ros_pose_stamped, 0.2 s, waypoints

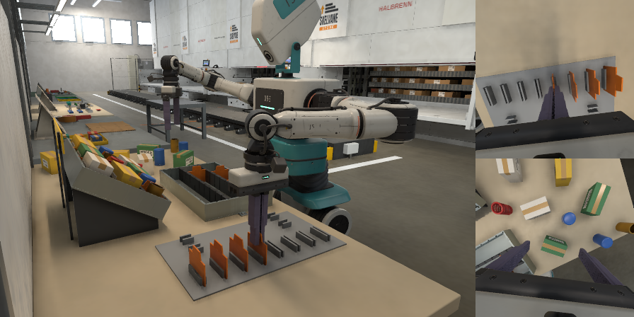R 413 -367 1037, 0 0 -100, -50 -87 0, 128. L 423 455 895, 1 0 -100, 99 11 1, 2. Base. Camera 747 1058 1259, -40 -88 -25, -91 41 1
right_pose: {position: {x: 0.4125, y: -0.3672, z: 1.0374}, orientation: {x: 0.967, y: -0.256, z: 0.000, w: 0.001}}
right_gripper: {position: 0.1280}
left_pose: {position: {x: 0.4228, y: 0.4554, z: 0.8953}, orientation: {x: 0.666, y: 0.746, z: 0.001, w: 0.003}}
left_gripper: {position: 0.0020}
base: {forward: 0.0000, left: 0.0000, turn_left: 0.000}

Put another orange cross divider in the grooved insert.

right_pose: {position: {x: 0.4122, y: -0.3664, z: 1.0382}, orientation: {x: 0.967, y: -0.256, z: 0.000, w: 0.001}}
left_pose: {position: {x: 0.4228, y: 0.4554, z: 0.9053}, orientation: {x: 0.666, y: 0.746, z: 0.001, w: 0.003}}
left_gripper: {position: 0.0000}
base: {forward: 0.0003, left: 0.0000, turn_left: 0.000}
